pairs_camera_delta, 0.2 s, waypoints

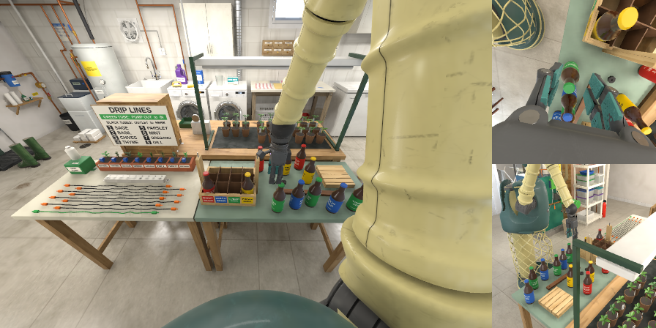R 123 50 711, -1 78 62, 3 -62 78, 50. Base. Camera 1515, 0 -78 -62

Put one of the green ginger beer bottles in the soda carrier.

position x=+32 y=+6 z=+2 rotation rx=-0.1 ry=+0.3 rz=-0.3
